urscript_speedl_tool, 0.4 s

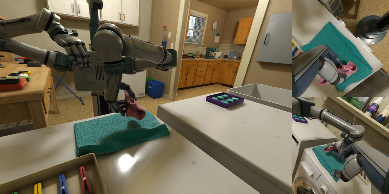R -243 81 533, 28 96 -6, 79 -27 -56, 36, tips 15 22 122, 21 73 123, 4 73 123, -13 74 120, -28 75 108. L -57 200 451, 63 70 33, 62 -71 32, 14, tips 11 -19 123, 19 -47 116, 4 -48 116, -12 -68 119, -28 -82 106. Camera 284, 2 35 94, 100 -5 0

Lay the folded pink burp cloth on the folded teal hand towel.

speedl(in_tool([0.000, 0.000, 0.000, 0.00, 0.00, 0.00]), a=5) # right
rq_move(155) # right
set_thumb([0.000, 0.000, 0.000]) # right
set_index([0.000, 0.000, 0.000]) # right
set_middle([0.000, 0.000, 0.000]) # right
set_ring([0.000, 0.000, 0.000]) # right
set_little([0.000, 0.000, 0.000]) # right
speedl(in_tool([0.004, -0.109, 0.005, 0.43, 0.00, 0.01]), a=5) # left
rq_move(255) # left
set_thumb([0.000, 0.000, 0.000]) # left
set_index([0.000, 0.000, 0.000]) # left
set_middle([0.000, 0.000, 0.000]) # left
set_ring([0.000, 0.000, 0.000]) # left
set_little([0.000, 0.000, 0.000]) # left
